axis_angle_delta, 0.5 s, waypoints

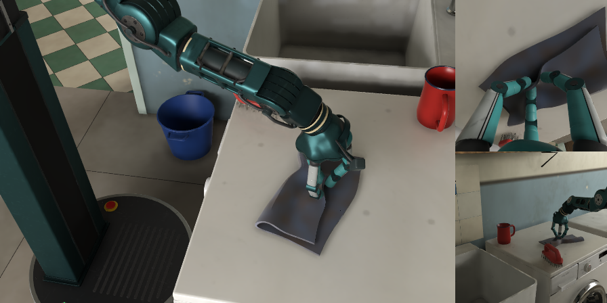R 650 -150 33, 7 1 -100, -97 -23 -7, 13, tips 0 -9 152, 24 14 153, -7 4 149. Camera 672 -850 807, -20 68 -70, 97 22 -7

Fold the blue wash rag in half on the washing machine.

position: 1.0 -0.1 -0.3; rotation: -0.11 -0.32 -0.94 2.3; gripper: 0.0; thumb: 0.0 0.9 -0.4; index: 0.0 0.0 0.0; middle: 0.9 -0.5 -0.5
